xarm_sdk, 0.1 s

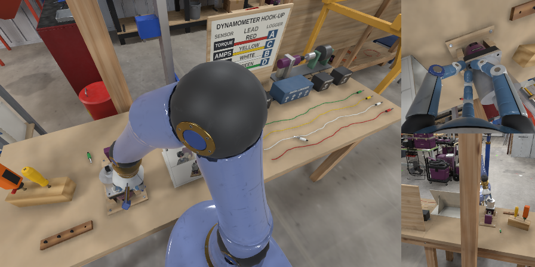R 363 234 121, 20 21 -96, 67 68 29, 13, tips 0 -14 146, 13 7 147, -13 8 147. Base. Camera 11 121 732, 59 -25 -77, -39 -92 0
arm.set_servo_cartesian([363.4, 234.4, 120.6, 163.1, 0.1, 135.6])
arm.set_gripper_position(76)
arm.move_thumb(0.0, -13.5, 146.4)
arm.move_index(13.0, 6.6, 147.1)
arm.move_middle(-12.8, 7.7, 147.0)
base.move(0.0, 0.0, 0.0)

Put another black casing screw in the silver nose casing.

arm.set_servo_cartesian([361.3, 232.1, 128.3, 163.1, 0.1, 135.6])
arm.set_gripper_position(80)
arm.move_thumb(0.0, -14.7, 146.7)
arm.move_index(13.2, 6.7, 147.1)
arm.move_middle(-12.5, 7.5, 147.0)
base.move(0.0, -0.1, 0.0)
